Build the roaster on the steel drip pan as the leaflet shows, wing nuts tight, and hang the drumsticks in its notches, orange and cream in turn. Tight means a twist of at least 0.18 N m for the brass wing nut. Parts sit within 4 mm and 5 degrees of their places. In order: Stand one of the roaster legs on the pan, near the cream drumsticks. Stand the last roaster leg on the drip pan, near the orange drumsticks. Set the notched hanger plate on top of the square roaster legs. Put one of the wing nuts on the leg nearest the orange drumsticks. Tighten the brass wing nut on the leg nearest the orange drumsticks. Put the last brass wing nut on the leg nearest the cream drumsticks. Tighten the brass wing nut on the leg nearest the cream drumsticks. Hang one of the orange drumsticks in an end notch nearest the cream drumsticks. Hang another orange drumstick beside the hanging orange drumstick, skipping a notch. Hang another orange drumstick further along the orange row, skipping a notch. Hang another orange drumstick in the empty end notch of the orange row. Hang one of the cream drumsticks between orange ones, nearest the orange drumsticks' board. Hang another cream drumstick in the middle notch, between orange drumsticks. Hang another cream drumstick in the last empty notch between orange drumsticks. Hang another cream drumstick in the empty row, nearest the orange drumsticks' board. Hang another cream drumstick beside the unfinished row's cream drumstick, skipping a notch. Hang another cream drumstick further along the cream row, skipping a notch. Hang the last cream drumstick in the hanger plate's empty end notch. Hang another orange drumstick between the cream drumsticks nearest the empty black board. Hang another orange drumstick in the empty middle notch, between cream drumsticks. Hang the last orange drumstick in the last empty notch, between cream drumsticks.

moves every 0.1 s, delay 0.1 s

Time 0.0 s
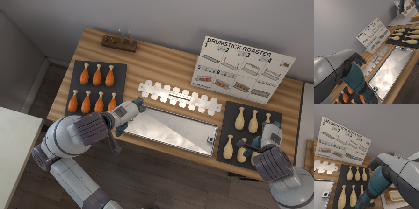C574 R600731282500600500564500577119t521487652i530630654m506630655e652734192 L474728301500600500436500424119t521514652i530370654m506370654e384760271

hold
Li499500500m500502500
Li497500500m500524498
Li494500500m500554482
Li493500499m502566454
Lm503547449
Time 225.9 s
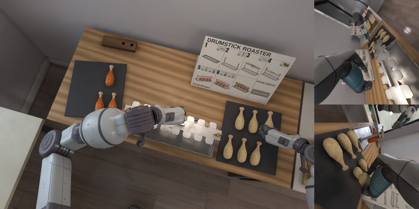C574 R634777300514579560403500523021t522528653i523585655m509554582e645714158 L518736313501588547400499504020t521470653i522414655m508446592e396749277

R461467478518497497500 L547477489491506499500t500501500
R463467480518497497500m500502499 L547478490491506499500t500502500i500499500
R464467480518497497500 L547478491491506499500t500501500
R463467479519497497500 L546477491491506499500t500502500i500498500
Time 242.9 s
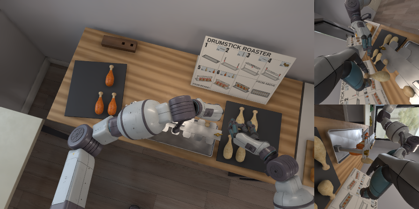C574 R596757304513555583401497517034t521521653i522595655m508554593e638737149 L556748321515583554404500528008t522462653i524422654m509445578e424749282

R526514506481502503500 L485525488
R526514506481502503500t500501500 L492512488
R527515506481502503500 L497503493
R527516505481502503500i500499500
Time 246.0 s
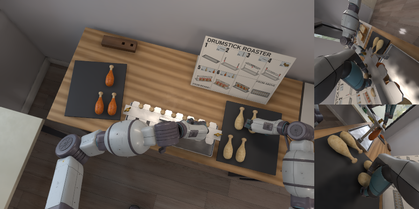C574 R625795308507596525403500526026t522526653i522589655m508554593e631742182 L545759306516579559404499527009t522462653i523421654m509445578e410759273

Rt500504500i500497500 Lt500501500i500499500
Rt500502499i500497499 L500499500t500505500i500496500m500501505
Rt500506498i501492498m500500497 L500493500i499496500m500501507
Rt501510498i502488497m500499496 L500485500m500500507
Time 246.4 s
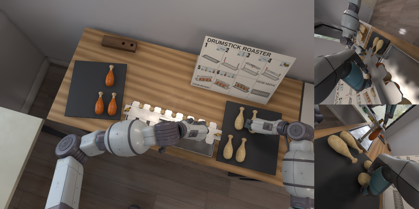C574 R625795308507596525404500526023t522528654i522587655m508554593e631742182 L545759306516579559404499527012t522464653i524419654m509445579e410759274

Rt501512498i502488498 L500477498i499498500m500500508
R500498500i501489498m500500496 L500472495t500502500i500498500
R500491499m500500496 L503468489498503500500m500501504
R500482498m500500496 L506467483495505499500t500503500i500498500m500500503
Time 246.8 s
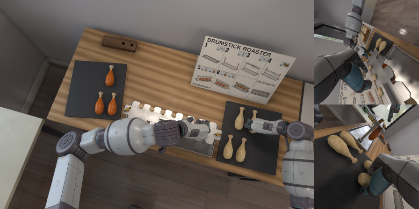C574 R625795308507596525404500526021t522528653i523585655m508554589e631742182 L545750305516579559404499528017t521468653i523415655m509446589e412755277

R498469496504499499500m500500496e509487490 L510464478493508497500
R494460493508497499500e512486481 L513462474492510497500t500503500i499498500
R488460489512494498500m500500496e513489473 L514459472491510497500
R483469486515493498500 L514459471490510497500t500502500i499498500
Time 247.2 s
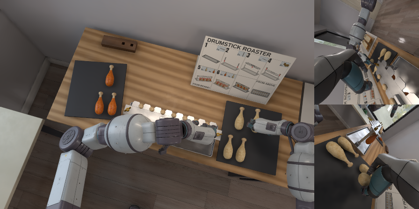C574 R624783307508595531403500524021t522528653i523585655m508554583e634737178 L549735295525583549408505538021t521471653i523413655m509446592e418749281

R481475485516492498500m500501497 L514460472490510497500t500502500i500498500m500500501
R479476485517492499500 L515464474490510496500i500498500
R475481484517492501500 L515483483492508497500
R473484483517493501500m500501499 L515502493495506498500
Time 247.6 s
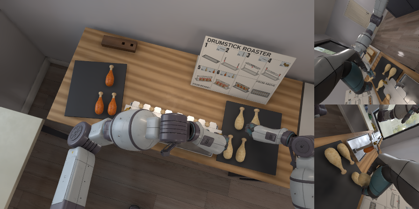C574 R615770302507585553401499513021t522528653i523585655m508555580e638735163 L556718282536588532415516550024t521473653i522411655m509446593e428743285

R472487482518493501500 L513513500
R472489480518492502500 L509514504
R473491480518492503500 L505509503
R473491482517492503500e497504469
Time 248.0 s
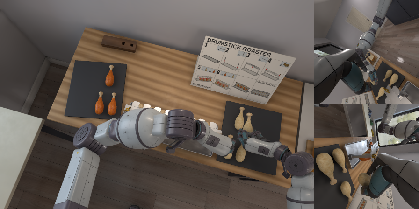C574 R603763294499568573400496502022t522528653i523585655m508556579e640735147 L561721281539588527418520554024t521473653i522410655m509446593e432745283

R472491482517492502500e496505472
R471491481518492502500e492513473 L499500500
R470492481517492503500
R469491482517493503500
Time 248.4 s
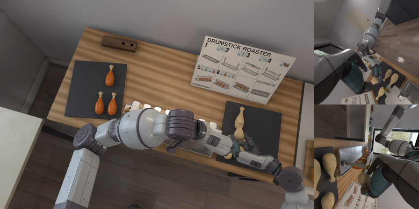C574 R590758287488547587401495490022t522528653i523585655m508556579e638737134 L562722281539588527418520553025t521473653i522410655m509446593e432746283

R469492482518493502500
R470494482518492502500e475538482
R471493481517492502500
R472491482516493502500e466546488
